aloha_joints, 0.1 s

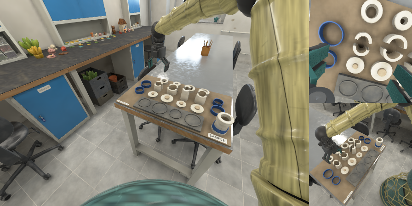R joints 134 3 30 73 -25 -67 57, 874 -11 1056, 2 0 -100, -45 -89 -1, 112. Torso joints 546. Base. Camera 134 1 1401, 74 1 -67, 2 -100 0
[2.341, 0.048, 0.527, 1.267, -0.439, -1.178, 0.998, 1.00, 0.546, 0.000, 0.000, 0.000]

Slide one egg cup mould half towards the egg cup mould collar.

[2.364, 0.047, 0.536, 1.280, -0.428, -1.196, 1.006, 1.00, 0.545, 0.000, 0.000, 0.000]
